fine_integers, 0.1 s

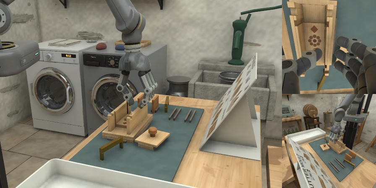R 553 -7 130, 8 -6 -100, 94 -34 9, 27, tips 0 -26 176, 30 24 178, 0 24 178, -30 24 178. Base. Camera 570 -1037 502, 0 95 -32, 100 0 -1
55257,-717,13040,25003,17474,465,2665,0,-2628,17592,3034,2371,17841,0,2367,17822,-3034,2384,17803,0,0,0

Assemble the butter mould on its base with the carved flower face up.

55257,-717,13800,25028,17472,407,2737,0,-2696,17588,3034,2383,17836,0,2431,17818,-3034,2396,17798,8,0,-1
